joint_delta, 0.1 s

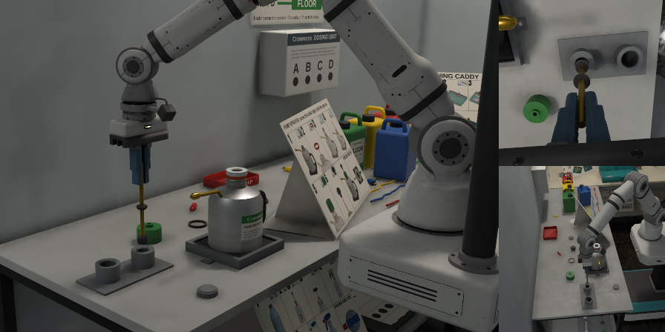R joints -35 34 90 0 55 35, 535 337 954, 0 0 -100, 0 100 0, 7. Torso joints 480. Base. Camera -383 1139 1309, 60 -75 -26, -78 -63 2

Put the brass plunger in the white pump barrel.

R503493503500504497494
